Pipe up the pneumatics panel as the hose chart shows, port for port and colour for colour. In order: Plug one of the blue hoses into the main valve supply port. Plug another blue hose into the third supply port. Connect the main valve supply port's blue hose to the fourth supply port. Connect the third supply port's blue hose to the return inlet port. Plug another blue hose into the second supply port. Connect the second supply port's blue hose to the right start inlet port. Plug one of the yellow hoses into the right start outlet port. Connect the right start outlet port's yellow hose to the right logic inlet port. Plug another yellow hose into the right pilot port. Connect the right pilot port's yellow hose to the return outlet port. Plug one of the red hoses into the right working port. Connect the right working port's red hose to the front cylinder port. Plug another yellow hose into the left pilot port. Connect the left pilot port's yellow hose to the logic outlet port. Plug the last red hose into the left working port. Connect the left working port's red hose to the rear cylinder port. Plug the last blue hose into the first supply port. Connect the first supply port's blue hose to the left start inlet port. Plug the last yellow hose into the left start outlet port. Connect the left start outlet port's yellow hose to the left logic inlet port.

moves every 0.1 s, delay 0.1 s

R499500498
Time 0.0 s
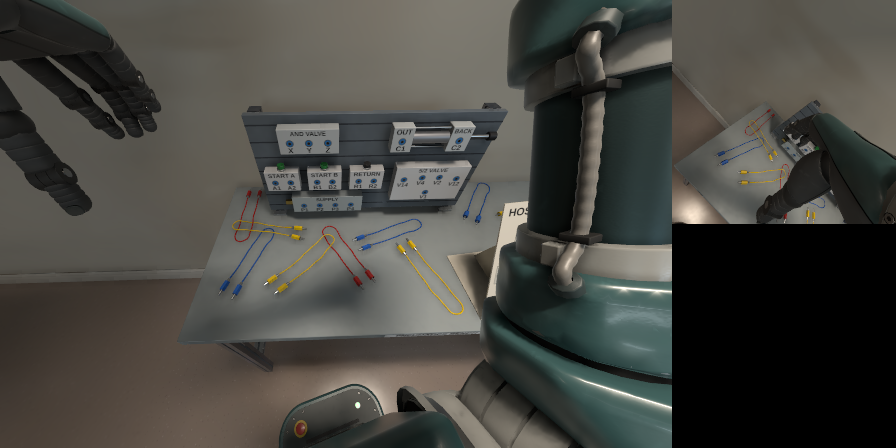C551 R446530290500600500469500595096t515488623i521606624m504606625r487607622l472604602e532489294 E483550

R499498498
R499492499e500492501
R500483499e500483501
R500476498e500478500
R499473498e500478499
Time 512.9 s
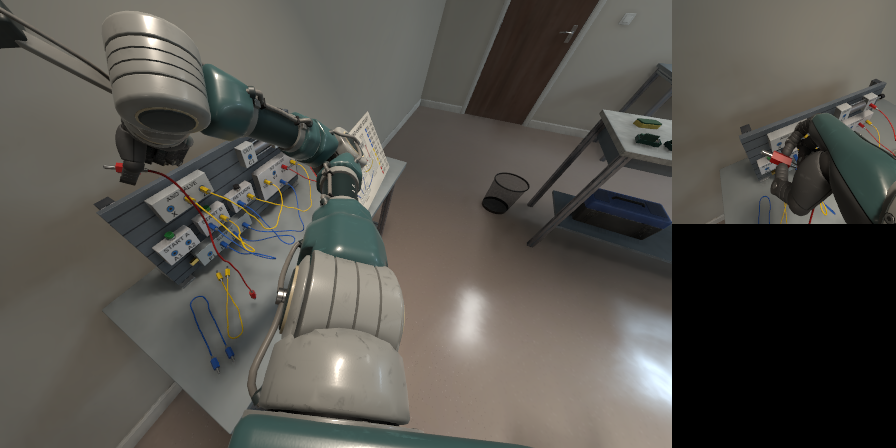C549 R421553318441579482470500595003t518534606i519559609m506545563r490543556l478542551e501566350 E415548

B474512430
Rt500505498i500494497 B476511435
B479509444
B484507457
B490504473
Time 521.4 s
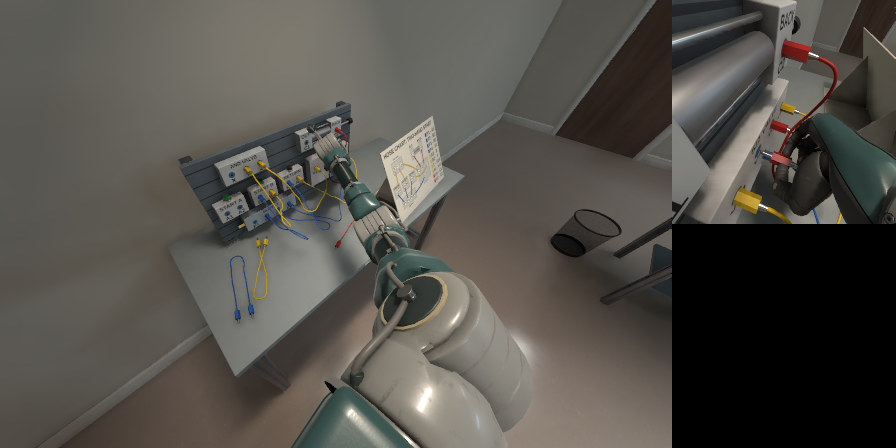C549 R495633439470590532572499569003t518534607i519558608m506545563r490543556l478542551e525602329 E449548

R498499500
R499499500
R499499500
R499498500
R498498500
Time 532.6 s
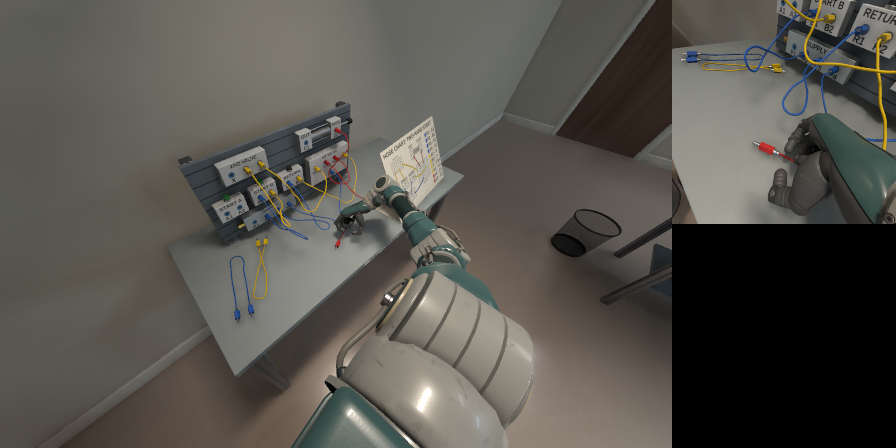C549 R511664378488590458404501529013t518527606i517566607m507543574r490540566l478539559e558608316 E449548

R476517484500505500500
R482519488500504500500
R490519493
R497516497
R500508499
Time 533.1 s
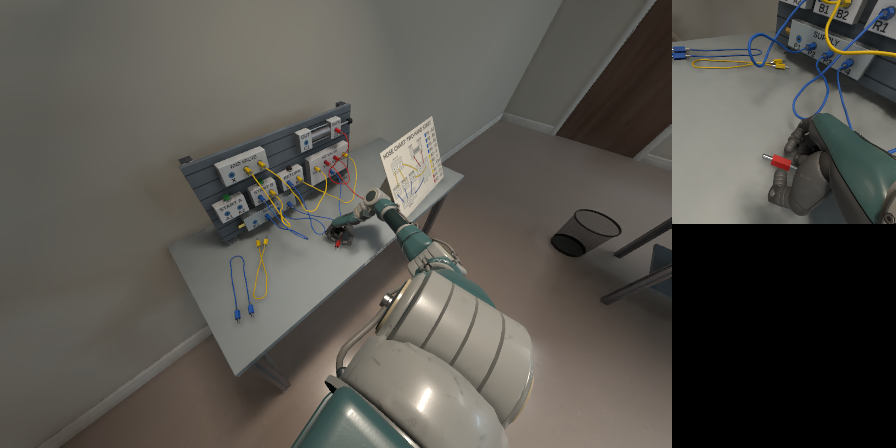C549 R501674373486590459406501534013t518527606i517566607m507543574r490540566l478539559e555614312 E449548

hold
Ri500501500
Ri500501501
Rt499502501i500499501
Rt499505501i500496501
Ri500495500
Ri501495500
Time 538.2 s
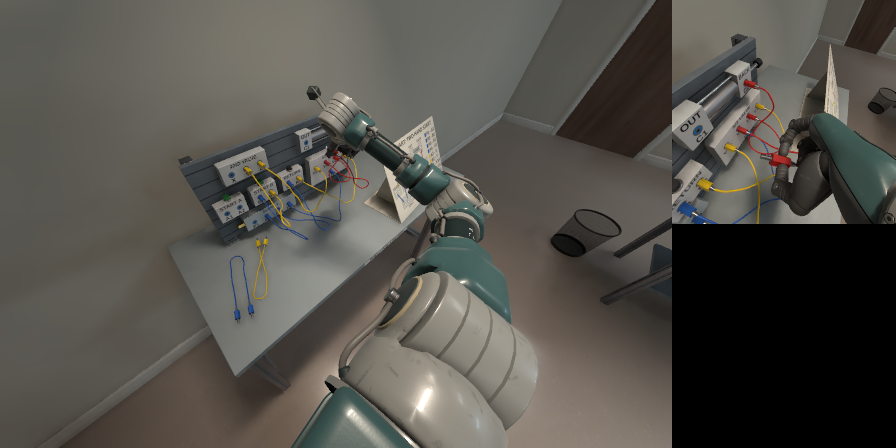C549 R497597406463589527569507572002t517533607i523556608m507545563r490544555l478542551e560583330 E449548

R469512527
R475510521501501501500
R481509516
R486507510
hold
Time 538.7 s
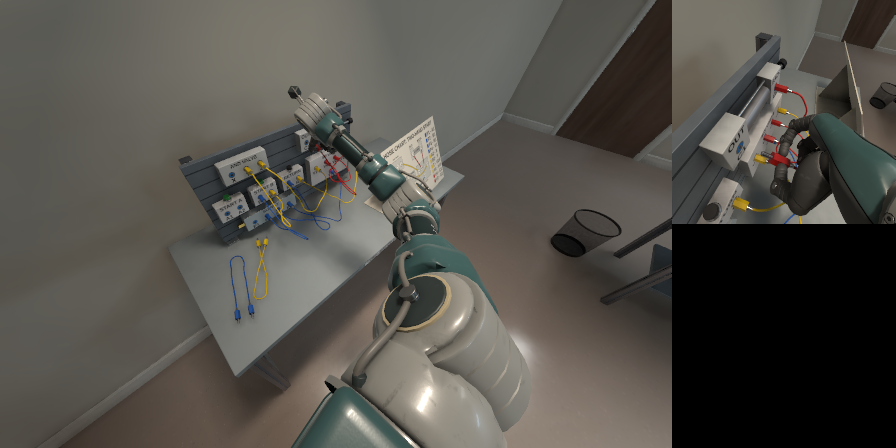C549 R483603421464589528572508569002t519533607i523557609m507545563r490544555l478542551e538588336 E449548

R498500499500500500500t502509495i497491494
Rt501505497i496494496
hold
Ri500495497
hold
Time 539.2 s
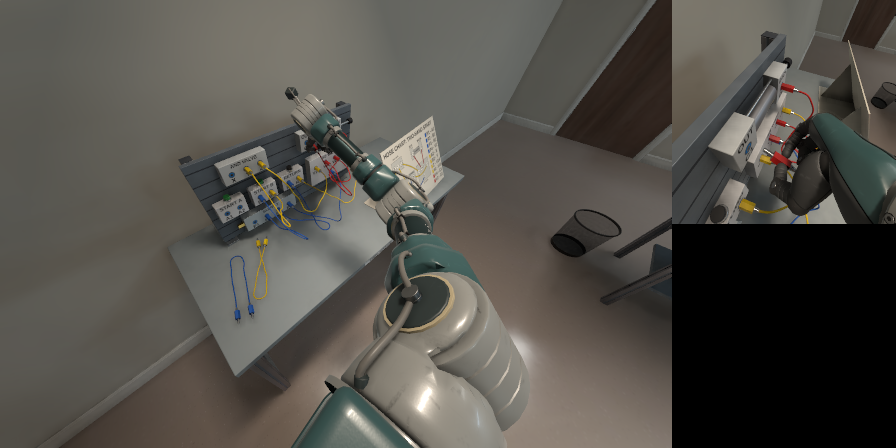C549 R482603422464589528572508569003t520533607i518557608m507545563r490544555l478542551e538588336 E449548

hold
hold
R500499498
hold
R499499500499496499500
R497500503497492497500
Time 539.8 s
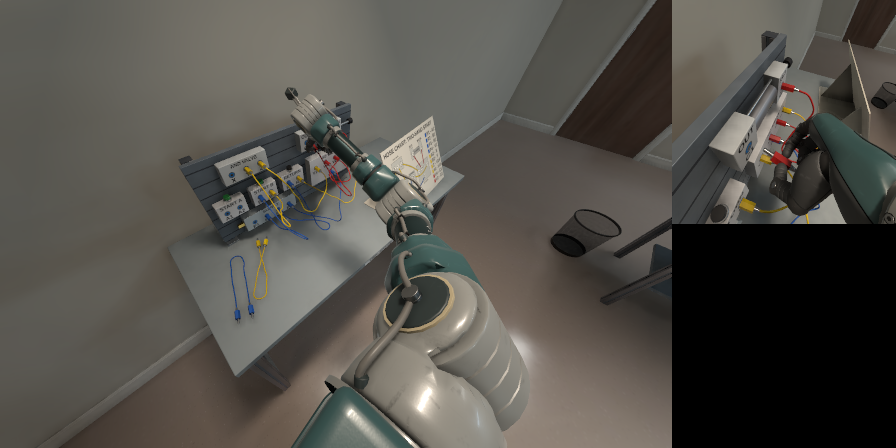C549 R482604422464589527571508570003t520533607i518557608m507545563r490544555l478542551e537588336 E449548

R496500505495489496500
R495500505495489496500
R497498502497492497500
hold
R501499498t499505498i501494497
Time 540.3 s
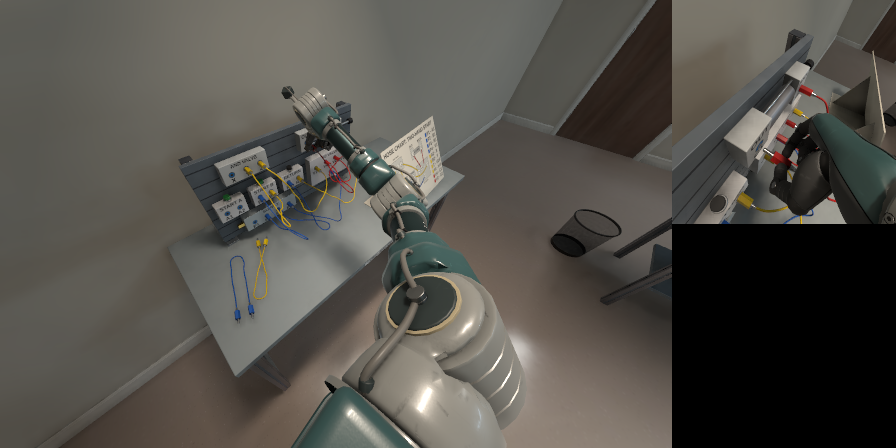C549 R480604424466593515560509579003t520533607i518557608m507545563r490544555l478542551e534585337 E449548

hold
hold
hold
hold
hold
R499498499500503500500
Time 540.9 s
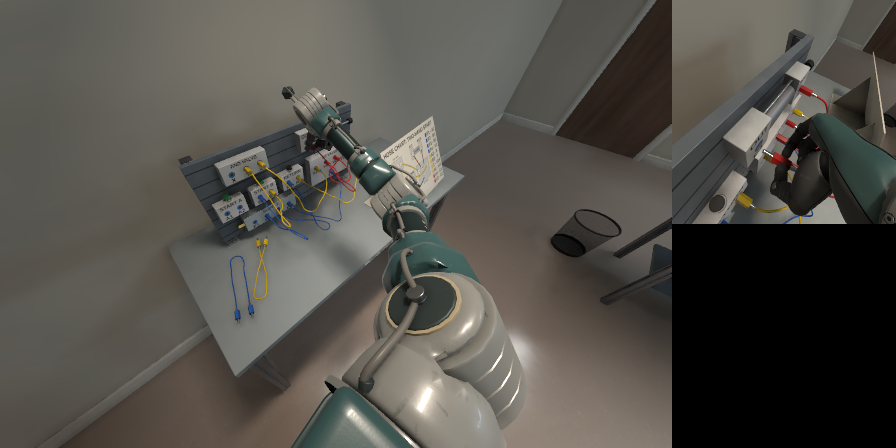C549 R480604424466593516560509579003t519533607i518557608m507545563r490544555l478542551e535585337 E449548

R499497500500505500500
R498498501
R498499501
R498499501
hold
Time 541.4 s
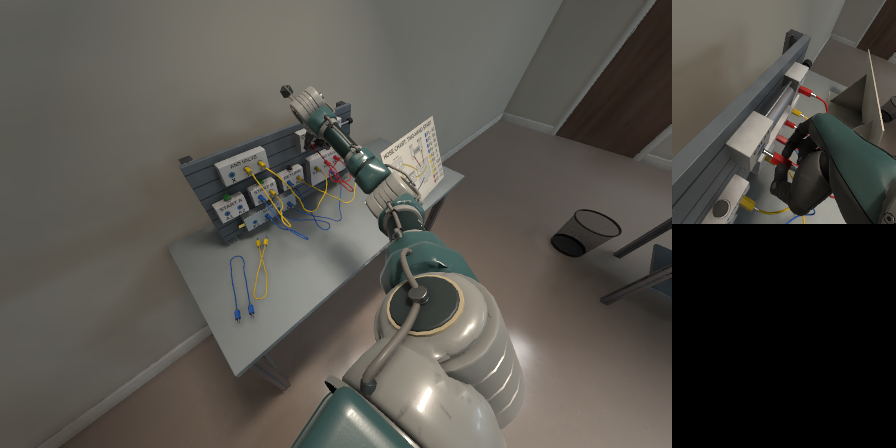C549 R479604425466593517564509577003t519533607i518557608m507545563r490544555l478542551e532585338 E449548

R499499500
R499499500
R498499500
R498498500
hold
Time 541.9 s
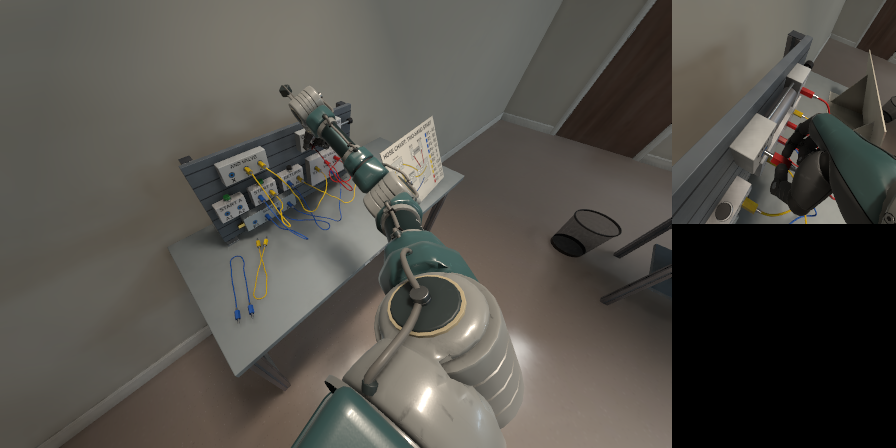C549 R478604426466593517564509577003t518533607i518557609m507545563r490544555l478542551e530584338 E449548

Ri501493496
Rt500507496i502492495
Rt500508496i502491495
Rt500511494i502489493r500500501
R499498499t501516491i503484489m500500501r500499501
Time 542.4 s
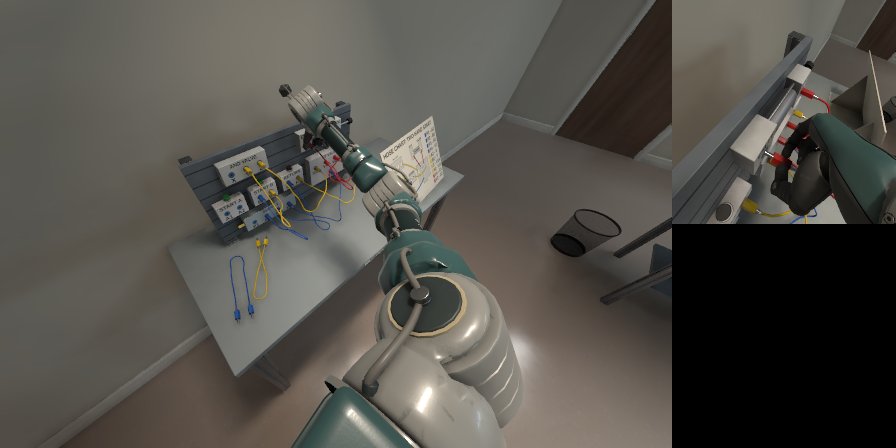C549 R478604426466593517564509577003t518533607i519557609m507545563r490544556l478542551e530584338 E449548

R498497499
R497496500t501518490i504482488
R496496501t502518489i504481487r500500499
R495496502m500500499
R495496502501500500500
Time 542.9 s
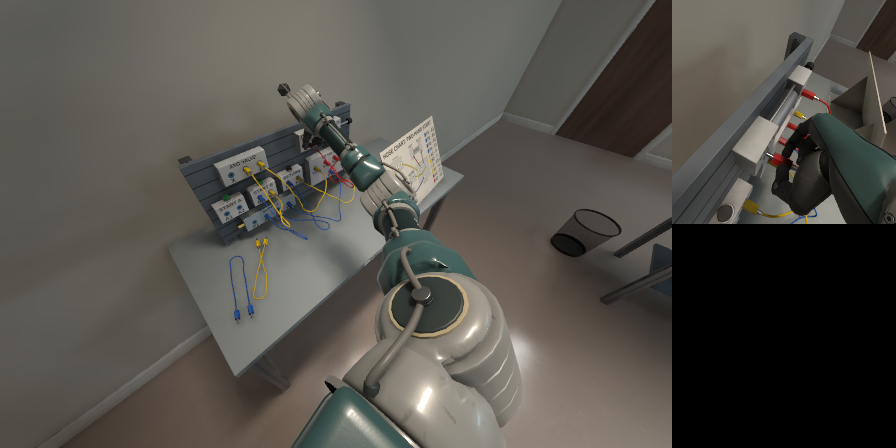C549 R477603427467593517564509576002t517534607i518557609m507545563r490543556l478542551e528584338 E449548

hold
hold
hold
R499498498t502514492i503485490
R499498497t501505498i501495497
R500497496t500499500i500501500
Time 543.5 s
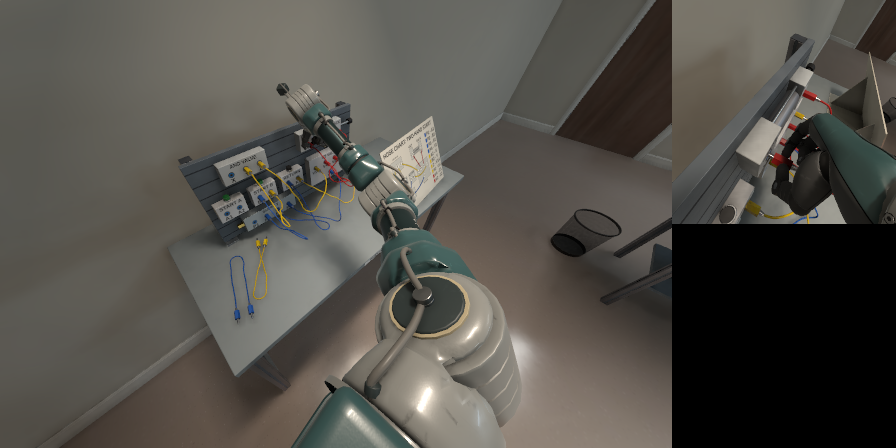C549 R477603427467593517564508576002t518534607i519558609m507545562r490543556l478542551e527584338 E449548

R502497495501501501500t499498500
R508501490503507503500t500497500i500501500
R513504486504512505500t500497500i500502499
R510503489503509504500t500496500i499506499m500500502r500499501l500499501
Rt500498500m500499506r500497503l500500503
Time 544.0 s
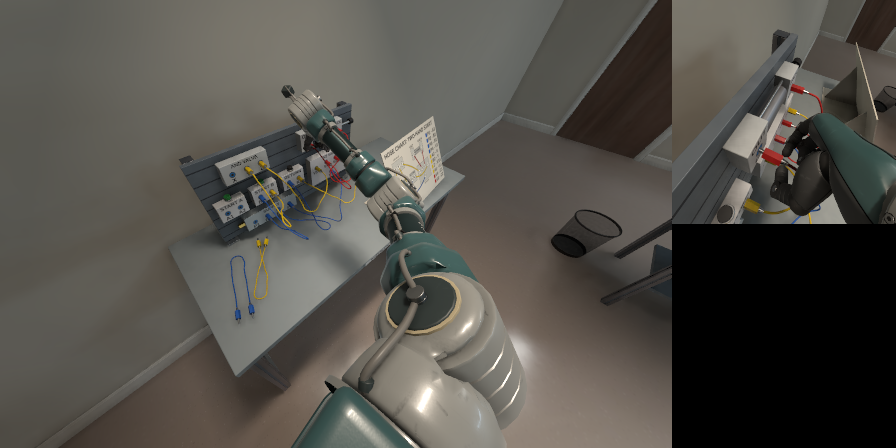C549 R480604424464590526572509569008t517530607i518561608m507545563r490543556l478542551e534587337 E449548

Rt500500499i499503500m500498507r500498506l500499503
Rt500501500m500499507r500499504l501498506
Rt500503500i500496499m499500507r500500507l501498506
Rt500505500i501494499
hold
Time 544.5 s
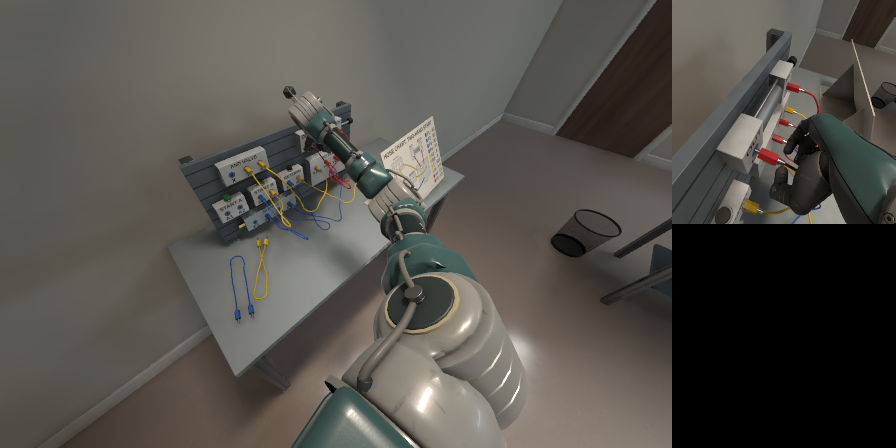C549 R480604424464590526572509569005t517532606i518562608m506543574r490540565l479539559e534587336 E449548

Ri501495500
Ri500495500
Rt500501500i500495500
Rt500502500i500495500
Rt500503500i501495500
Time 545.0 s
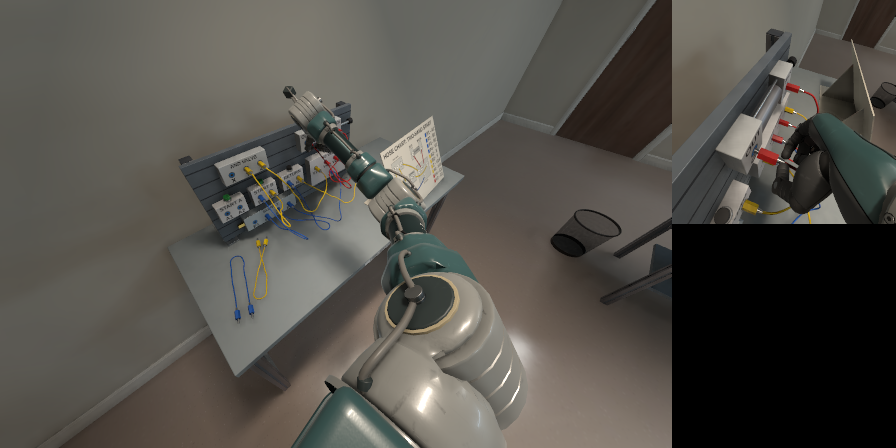C549 R480604424465590526572509569000t517536606i519555608m506543574r490540566l479539559e534587336 E449548

Rt500503500i501495499
Rt500504500i500500499
Rt501503498i501495497m500500499
Rt501504497m500500498r500500498l500500499
Rm500500497l500500498
Ri501495497r500500498
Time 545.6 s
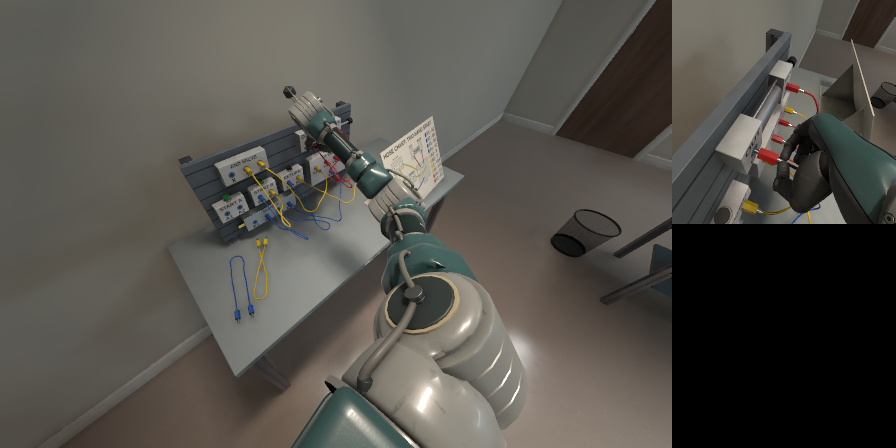C549 R480604424465590526572509569000t518537606i520553608m506543573r490540565l479539559e534587336 E449548

Rt501505498i501494497m500500498r500501498l500500498
Rt501505497m500500498r500501498
Rt500506497i500493496m500500497r500501498l500501498
R499498499t500507496i500492495r500501497
R498497499t501508496i501492495m500500497l501501498
R497497500i502492495r500500497l501501498
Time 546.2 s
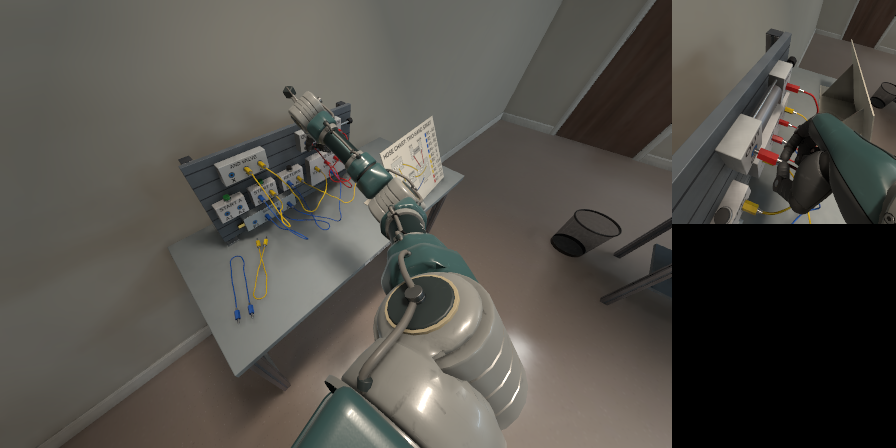C549 R480604424465590525572509569000t517537606i519552608m506543569r490542561l478540556e533587337 E449548

R494498501t501509495i502491494m500500497r500500498l500501498
R492498503501500500500i502490494m500501498
R491498504t502510495l500500499
R490499505t503511494i502489493
R489498505i502488492
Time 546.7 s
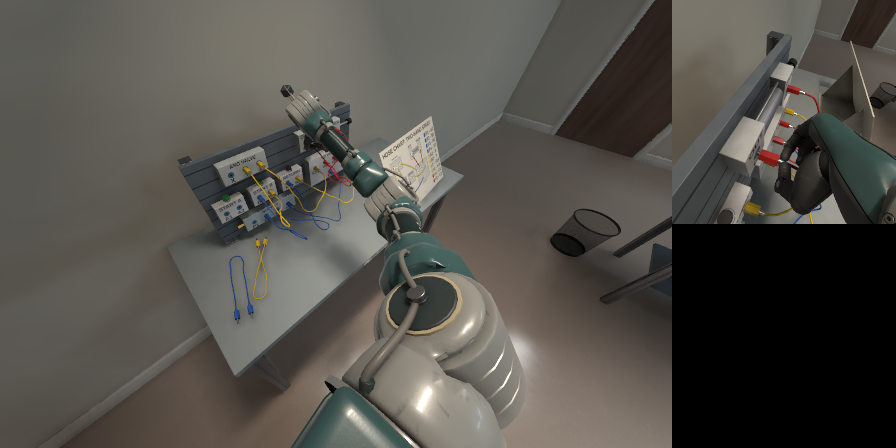C549 R478603426465590526573508568000t515537606i519553608m506544565r490542559l478541553e529587338 E449548

R489498504t503512494m500500501
Rt503513493i502487491
R491498501
Rt504514492i503486490
hold
R491498502t504514491i503484489m500500499
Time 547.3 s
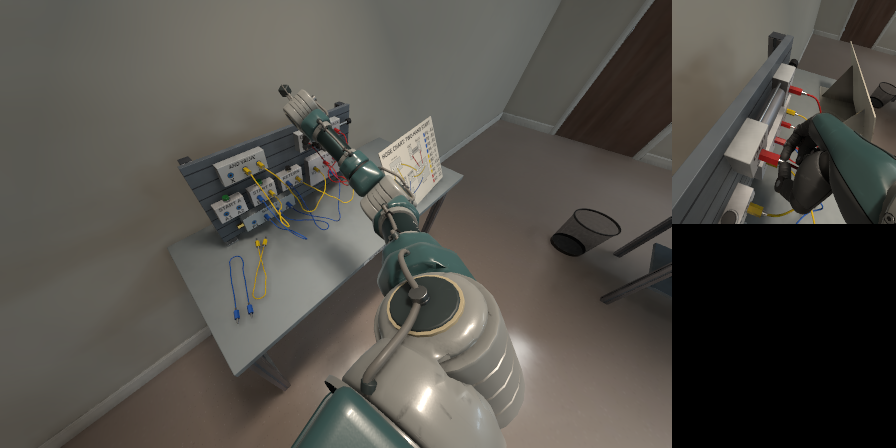C549 R477603426465590526573508568000t515538606i519553608m506544566r490542558l478541553e528586338 E449548

hold
R492498501t505516491r499501499l500500499
R496500500t505516490i504483488m500500499
R500501498e508498500
R502501496t504517489i504482487m500500499r500500499
R501501495
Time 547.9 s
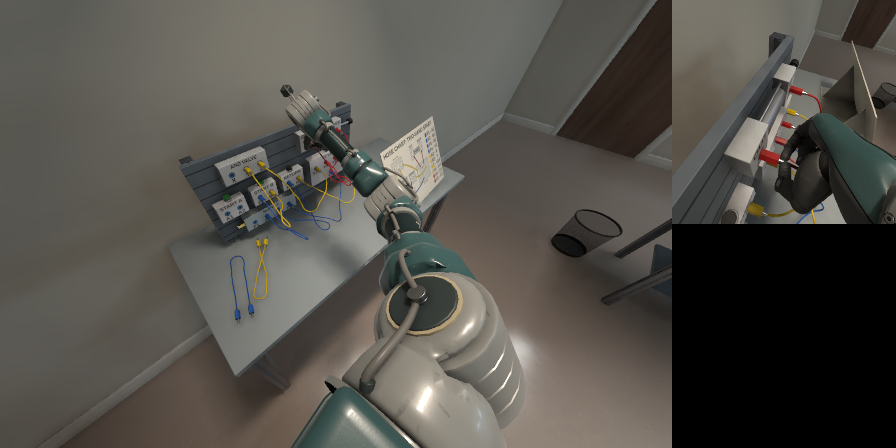C549 R479604426465590527573508568000t516538606i519553609m506544565r490542558l478541552e531587337 E449548

Rt504518488i504481486m500501499r500501499l500501499
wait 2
Rt504518489i504482486
R501499497t503510495i502491492m500499503r500499502l501500501
Rt501497499i499505498r500498506l501498505
Rt501490501i498513499m500499506r500498508
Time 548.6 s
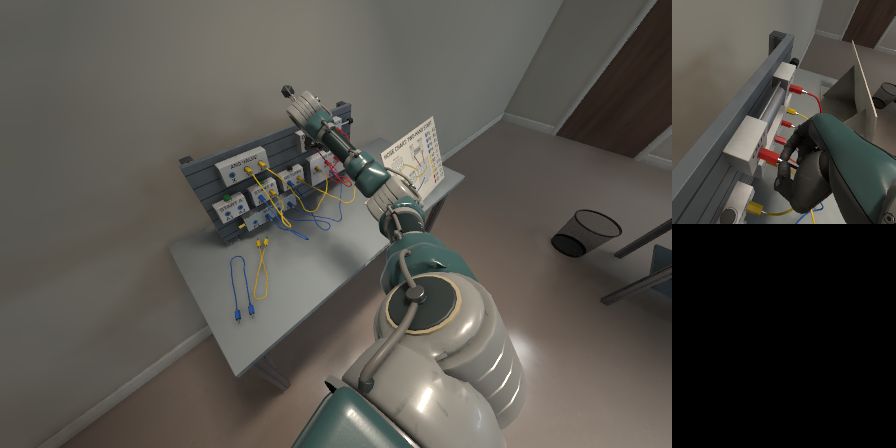C549 R479604425465590526572509569000t517538606i519553608m506545565r490543558l478542552e533586337 E449548

Rt500488502i498515500m500500504r500499504
Rt500490503i499510501r500500502l500500502
Rt500497500m500500505r500500502l500500502
hold
R500499498i500499500l500500502
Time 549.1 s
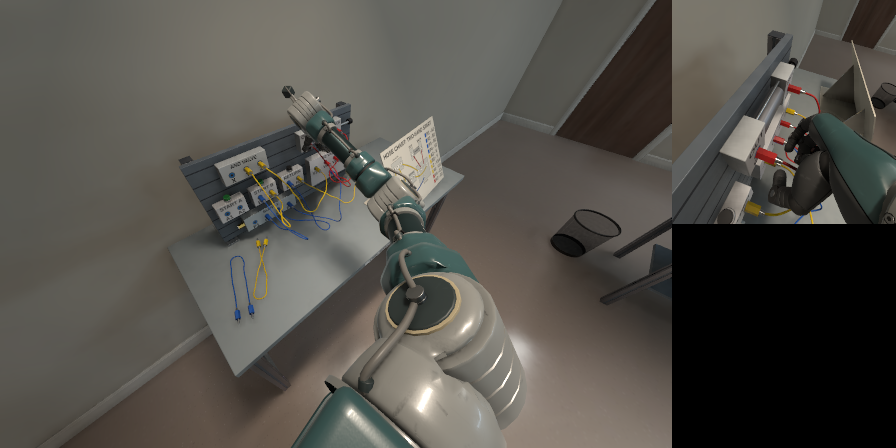C549 R480604425465590526572508569014t517527607i518567608m506544573r490541565l478540558e533587337 E449548

Rr500499501
R501497497
R503491495l501499501
R506485492
R509479489
R509478489
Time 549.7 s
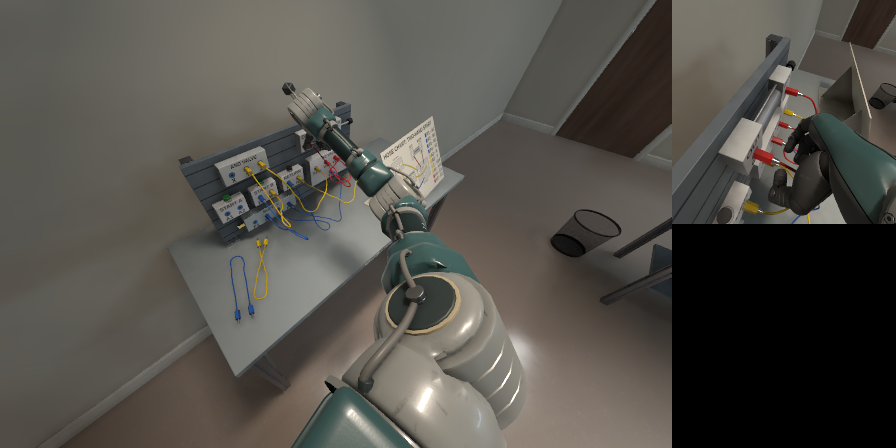C549 R481601423465590526572508569013t517527607i517566608m506544574r490540566l479539560e534586337 E449548

R505485493
hold
hold
hold
hold
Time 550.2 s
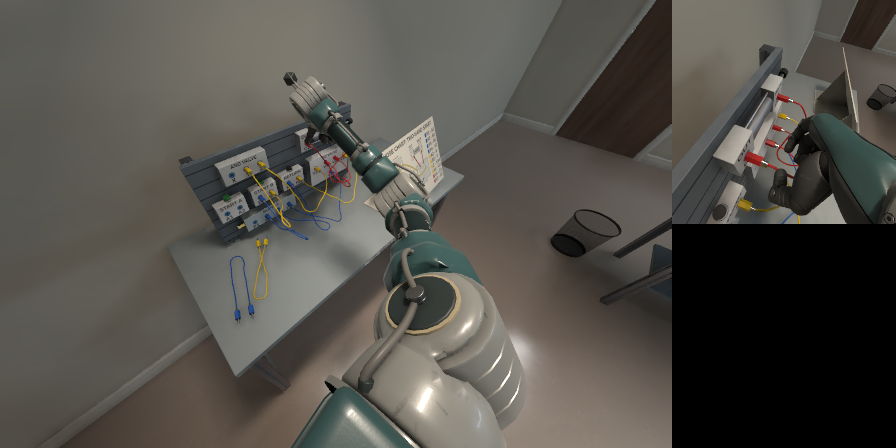C549 R483595421465590526572508569013t517527607i517566608m506544574r490540566l479539560e536584337 E449548

R512497486500499500500
R523496474500497500500
R530495467501495499500e550496488
R530496465501494499500e556485486
R527498464500493499500e556478483
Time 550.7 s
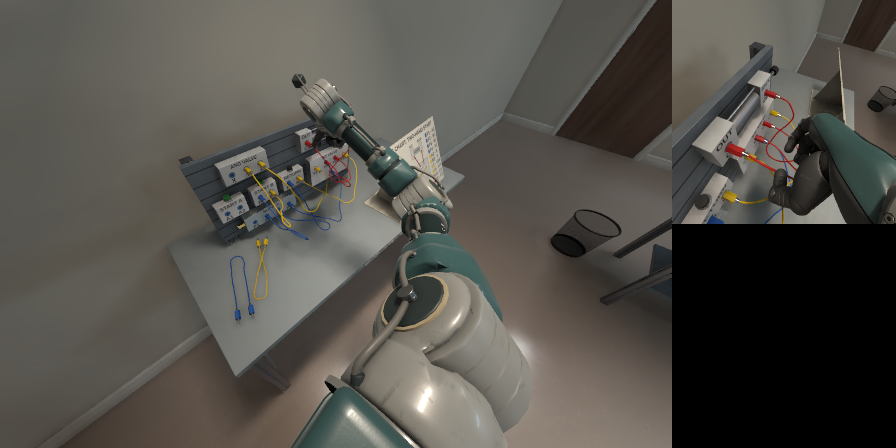C549 R492594411464590525569507572013t517527607i517566608m506544574r490540566l479539560e556582333 E449548

R518501466499491500500e544485482
R511504467500490500500e528507481
R510506468500490499500e516528479
R511509464500487499500
R511514453500481500500
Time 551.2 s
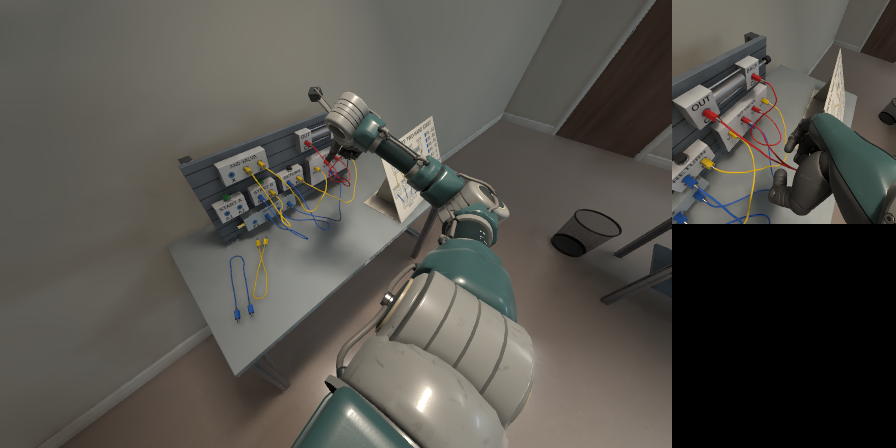C549 R500596394461590519556507583013t517527607i517566608m506544574r490540566l479539560e570588322 E449548

R508519443500476500500
R502520440500473499500
R491520442501470499500
R477520446501468500500e510519467
R466519450500466500500
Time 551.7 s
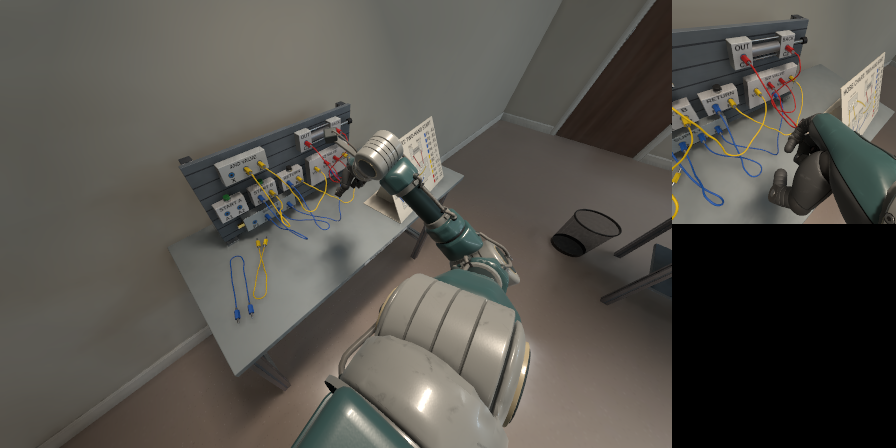C549 R500606365457590500512506599013t517527607i517566608m506544574r490540566l479539560e577607300 E449548

R458517455500465500500
R454515457500465500500
R452515458500465500500
R452515458500465501500
R452515458500466501500
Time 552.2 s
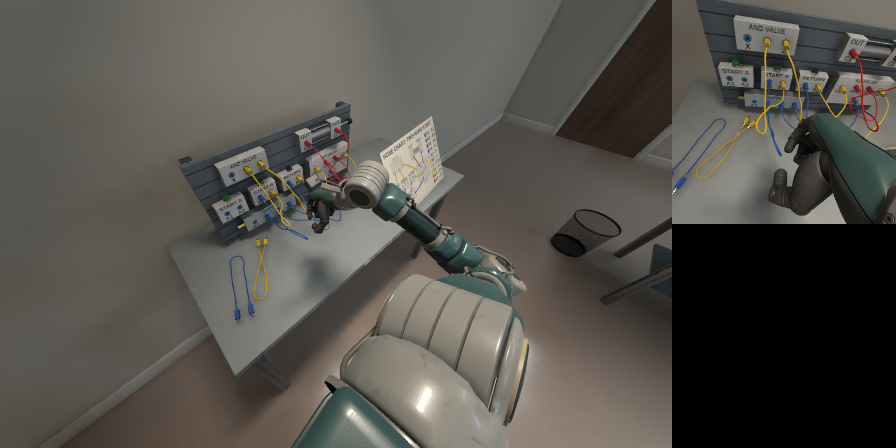C549 R479615341465591475452505587013t517527607i517566608m506544574r490540566l479539560e576606304 E449548

R452515457500466501500
R452515457500466501500
R452516459500465502500e462504527
R452519461500465502500e451516520
R453526469499464502500e443523513
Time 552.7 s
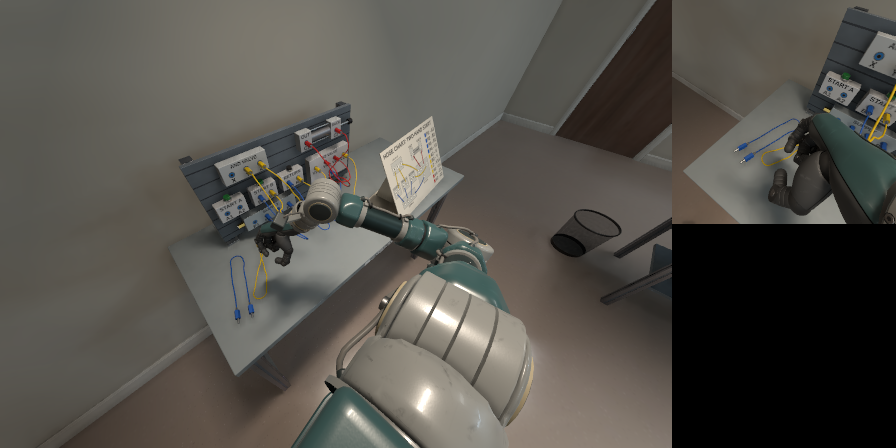C549 R455623318485590459409504542013t517527607i517566608m506544574r490540566l479539560e559606317 E449548

R456537482499464501500
R461547496500467501500
R469551508500470501500
R476550514500474501500
R480546514500478502500
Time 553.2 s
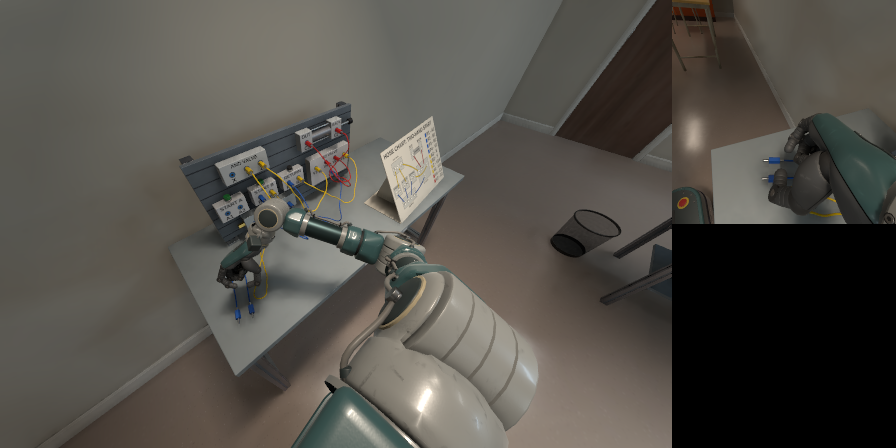C549 R438643313508589456401503488013t517527607i517566608m506544574r490540566l479539560e535614319 E449548

R485540511501482502500
R491534507501486502500
R495525503501490501500
R498512500
hold
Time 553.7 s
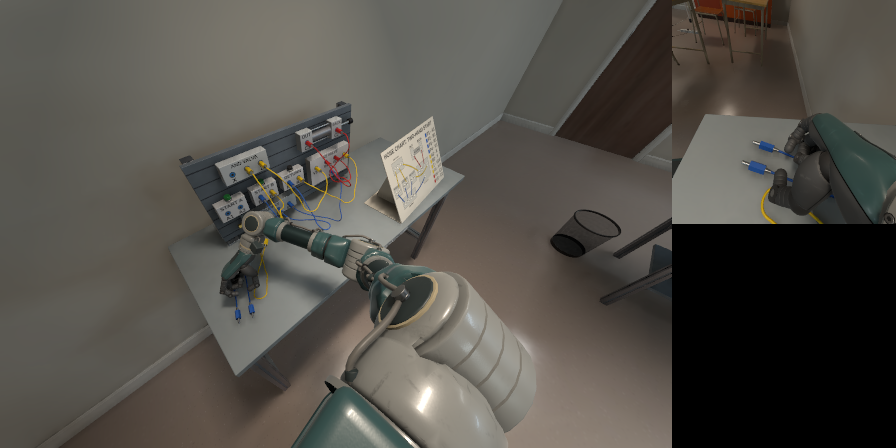C549 R431664318520589460410501457013t517527607i517566608m506544574r490540566l479539560e516616318 E449548

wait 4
R500500499
hold
hold
R500499499
hold
R500500498
R504505492
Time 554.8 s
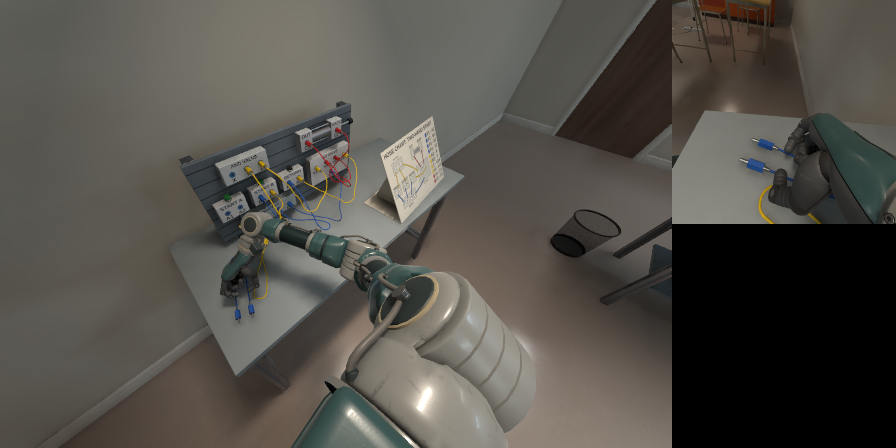C549 R431664319520590460410501457013t517527607i517566608m506544574r490540566l479539560e516616318 E449548

R508511484
R510514480500500501500
R510514481
R507513488
R504512495501500500500
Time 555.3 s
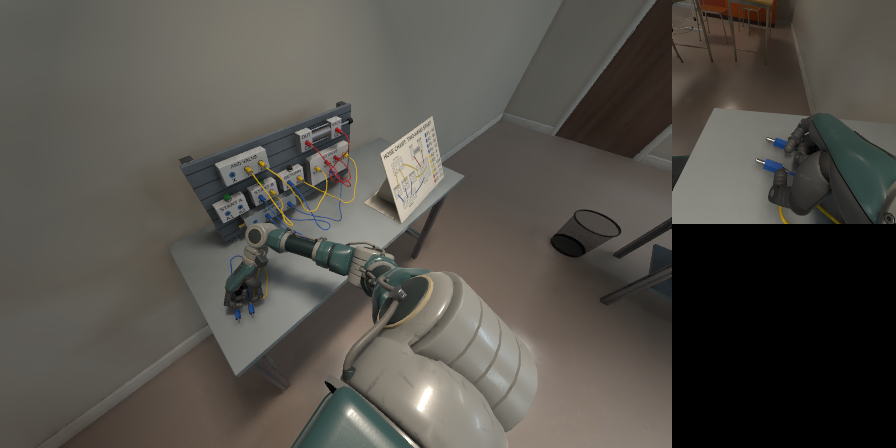C549 R435670311519590460410500457013t517527607i517566608m506544574r490540566l479539560e522620314 E449548

R504509500
R507506502
R509505503
R508506503
R504507500
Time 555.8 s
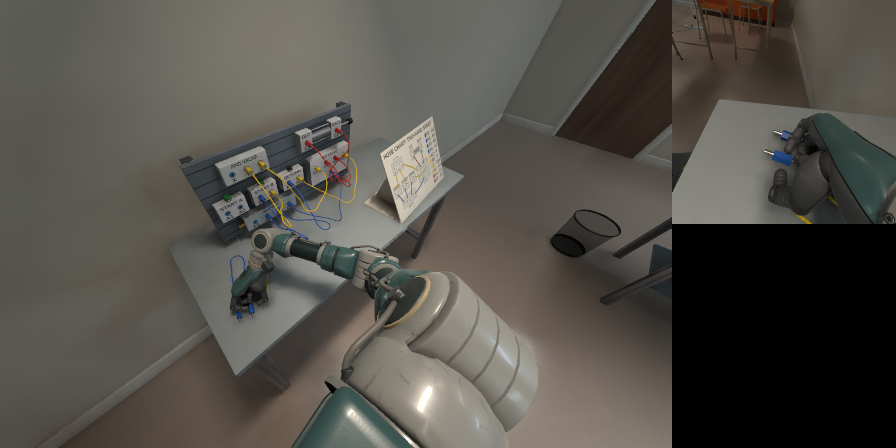C549 R438674312518590461410500457013t517527607i518566607m506544574r490540566l479539560e524620314 E449548

R499506498
R498503497
hold
hold
R500502498
